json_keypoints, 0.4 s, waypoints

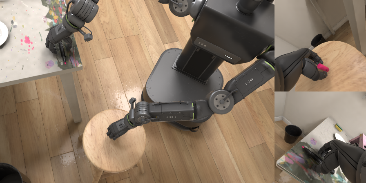R 441 -525 762, 0 1 -100, 70 -72 0, 34, tips 13 16 104, 18 62 105, 3 63 105, -10 63 102, -23 65 91. L 538 -225 480, 0 0 -100, -76 65 0, 25, tips 13 -21 105, 18 -57 105, 3 -59 105, -10 -58 102, -23 -58 92. Camera 818 -153 1537, -43 -6 -90, -44 89 15
{"right": {"points": [440.5, -526.1, 882.4, 421.9, -506.1, 762.5, 459.7, -544.9, 762.4], "thumb": [12.9, 15.9, 104.4], "index": [17.7, 62.5, 105.2], "middle": [3.4, 62.9, 105.3], "ring": [-10.4, 63.4, 102.3], "little": [-22.8, 64.7, 91.4]}, "left": {"points": [537.9, -225.4, 599.6, 520.7, -210.9, 479.6, 554.8, -239.8, 479.5], "thumb": [12.6, -20.7, 104.7], "index": [17.6, -57.4, 105.2], "middle": [3.4, -58.6, 104.8], "ring": [-10.4, -57.9, 102.3], "little": [-22.9, -57.7, 91.5]}}

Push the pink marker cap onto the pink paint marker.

{"right": {"points": [440.3, -525.5, 882.4, 421.7, -506.1, 762.5, 459.5, -544.2, 762.4], "thumb": [13.0, 15.6, 104.4], "index": [17.6, 62.3, 105.2], "middle": [3.4, 63.1, 104.8], "ring": [-10.4, 63.2, 102.3], "little": [-22.8, 64.5, 91.4]}, "left": {"points": [538.3, -225.6, 599.8, 526.7, -216.1, 479.8, 550.1, -235.5, 479.8], "thumb": [12.7, -28.7, 104.8], "index": [17.6, -49.3, 105.3], "middle": [3.4, -52.1, 104.8], "ring": [-10.4, -49.8, 102.3], "little": [-23.2, -49.8, 91.5]}}
